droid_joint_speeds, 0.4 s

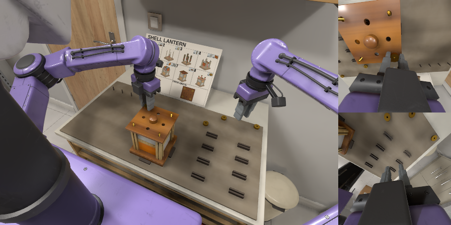R joints 142 38 48 93 -20 -102 20, 514 -217 218, 0 0 -100, 76 -65 0, 24. L joints 105 40 95 107 -30 -125 -84, 447 115 186, 0 0 -100, 29 96 0, 24. Torso joints 725. Base. Camera 39 -136 626, 65 26 -71, 40 -92 3

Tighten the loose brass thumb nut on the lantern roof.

[0.00, 0.00, 0.00, 0.00, 0.00, 0.00, 0.00, 0.74, -0.01, 0.01, 0.01, 0.02, -0.02, 0.01, -0.07, 1.00, 0.000, 0.000, 0.000, 0.000]
